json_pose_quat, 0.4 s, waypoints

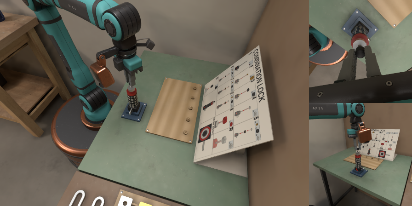R 346 -279 192, 0 0 -100, 56 -83 0, 17. Camera 406 -769 655, 4 63 -78, 100 -6 0
{"arm": {"position": [0.346, -0.279, 0.192], "rotation": [0.000, 0.956, 0.294, -0.001], "gripper": 0.017}}

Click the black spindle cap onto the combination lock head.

{"arm": {"position": [0.345, -0.279, 0.184], "rotation": [0.001, 0.956, 0.294, -0.003], "gripper": 0.010}}
